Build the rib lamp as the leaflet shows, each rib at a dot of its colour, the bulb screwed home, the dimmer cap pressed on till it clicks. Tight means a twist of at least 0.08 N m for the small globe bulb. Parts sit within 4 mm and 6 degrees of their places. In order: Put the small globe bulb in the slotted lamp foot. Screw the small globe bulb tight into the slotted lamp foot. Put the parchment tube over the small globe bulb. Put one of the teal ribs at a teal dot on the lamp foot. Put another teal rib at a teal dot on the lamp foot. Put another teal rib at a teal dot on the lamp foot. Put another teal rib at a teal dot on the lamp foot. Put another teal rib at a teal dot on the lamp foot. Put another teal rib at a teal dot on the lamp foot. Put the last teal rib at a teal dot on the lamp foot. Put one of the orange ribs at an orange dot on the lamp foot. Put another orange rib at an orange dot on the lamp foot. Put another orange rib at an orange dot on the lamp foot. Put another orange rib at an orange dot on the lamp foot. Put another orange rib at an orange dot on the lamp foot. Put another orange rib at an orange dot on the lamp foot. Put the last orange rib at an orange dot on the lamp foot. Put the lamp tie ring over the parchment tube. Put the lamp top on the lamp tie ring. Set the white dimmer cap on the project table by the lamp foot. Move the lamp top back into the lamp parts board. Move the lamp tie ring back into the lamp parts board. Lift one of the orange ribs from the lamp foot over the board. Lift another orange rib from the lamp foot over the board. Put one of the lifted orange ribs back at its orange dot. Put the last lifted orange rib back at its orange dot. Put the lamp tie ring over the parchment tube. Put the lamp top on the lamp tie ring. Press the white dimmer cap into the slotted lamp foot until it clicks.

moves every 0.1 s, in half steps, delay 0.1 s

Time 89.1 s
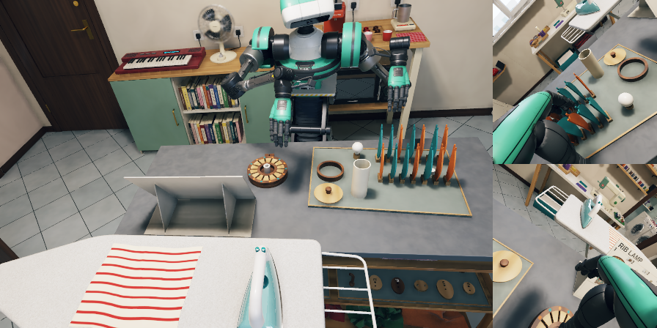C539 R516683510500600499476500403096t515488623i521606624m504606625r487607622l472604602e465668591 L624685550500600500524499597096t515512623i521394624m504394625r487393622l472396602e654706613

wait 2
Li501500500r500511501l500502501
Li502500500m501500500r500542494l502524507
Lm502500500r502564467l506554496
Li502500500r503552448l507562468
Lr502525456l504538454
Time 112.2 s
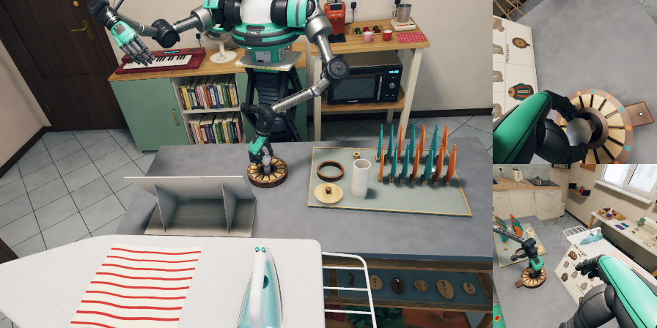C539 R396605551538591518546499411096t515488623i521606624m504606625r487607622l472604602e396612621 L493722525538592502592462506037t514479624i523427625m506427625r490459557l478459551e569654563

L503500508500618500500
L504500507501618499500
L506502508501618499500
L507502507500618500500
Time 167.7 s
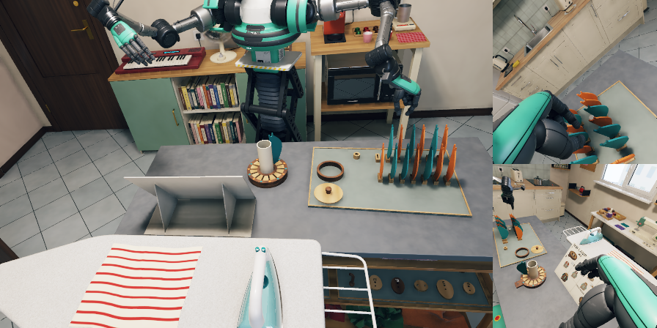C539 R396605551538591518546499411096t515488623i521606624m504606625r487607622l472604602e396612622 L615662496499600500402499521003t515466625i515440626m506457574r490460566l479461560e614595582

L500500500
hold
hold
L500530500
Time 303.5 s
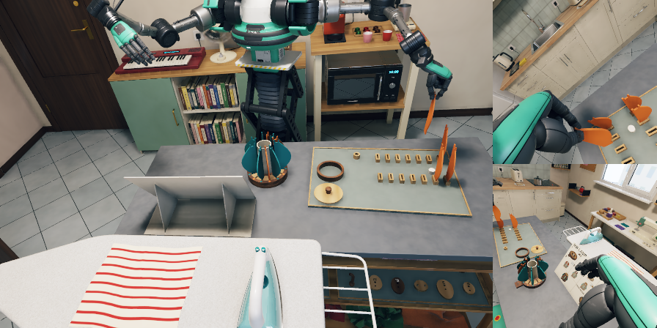C539 R396605551538591518546499411096t515488623i521606624m504606625r487607622l472604602e396611622 L649661521500600500402500520000t515459625i516445626m507456566r490459559l478459554e624611612

L402462498501510499500e500500497
L388484499503510500500e500502489
L383498499501512501500e498504482
L382500496500512500500e497504475
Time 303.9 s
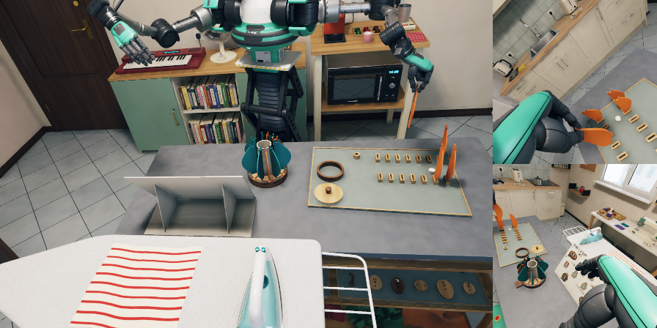C539 R396605551538591518546499411096t515488623i521606624m504606625r487607622l472604602e396611622 L628656520501600500404501528000t515459625i516445626m507456566r490459559l478459554e624611611

L384502497500512500500
L383498499501512501500
L384500500501512501500
L384498497500512500500
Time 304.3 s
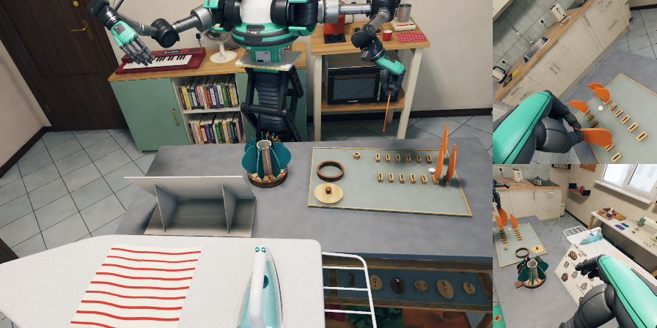C539 R396605551538591518546499411096t515488623i521606624m504606625r487607622l472604602e396611622 L607656520501600500406501535000t515459625i516445626m507456566r490459559l478459554e624611605

L384500497500512500500
L385498499500512500500
L385498499501512501500
L387498497500512500500
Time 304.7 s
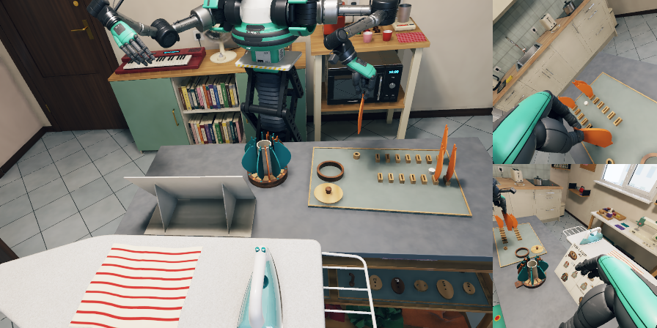C539 R396605551538591518546499411096t515488623i521606624m504606625r487607622l472604602e396611622 L580656519502600499410502543000t515459625i516445626m507456566r490459559l478459554e619609589

L385498499500512500500
L387498497500512500500
L387498497500512500500
L387500497500512500500e433490420
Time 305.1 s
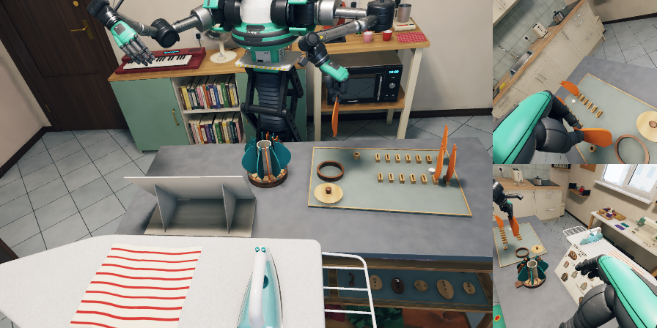C539 R396605551538591518546499411096t515488623i521606624m504606625r487607622l472604602e396611622 L560656518502600499413503550000t515459625i516445626m507456566r490459559l478459554e612608576

Re497498503 L385498499500512500500e426486424
L387498497500512500500
L388500499500512500500
L387496500500512500500
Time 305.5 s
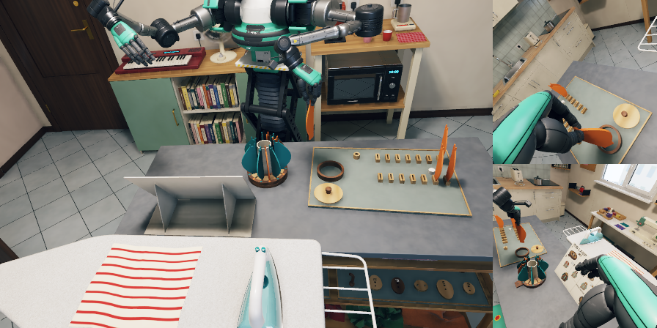C539 R396605551538591518546499411096t515488623i521606624m504606625r487607622l472604602e395611622 L533656517503600499419503558000t515459625i516445626m507456566r490459559l478459554e592605556

Re501500499 L385498499499512501500e404480450
L387500497499512501500e400458460
L387498497499512501500e399446470
L388496499500512500500e392442480
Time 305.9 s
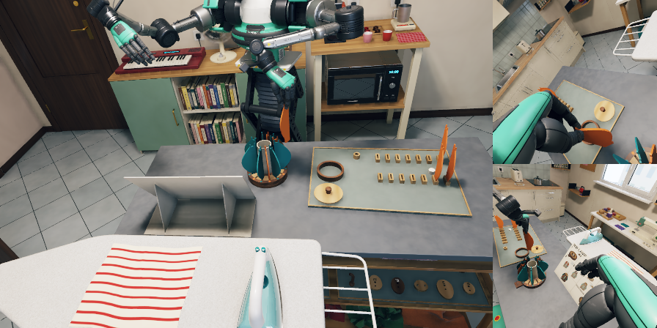C539 R396605551538591518546499411096t515488623i521606624m504606625r487607622l472604602e395611622 L512656516503600498423503564000t515459625i516445626m507456566r490459559l478459554e577601549

L388496499500510500500e388444490
L391496496497510500500e391456499
L404498497497510500500e407480502
L424498499499510501500e431496503
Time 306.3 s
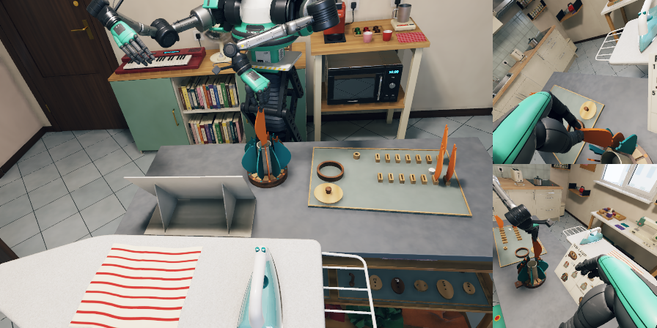C539 R396605551538591518546499411096t515488623i521606624m504606625r487607622l472604602e395611622 L487655516504600497428505570000t515459625i516445626m507456566r490459559l478459554e549590546

L456500500
hold
hold
hold
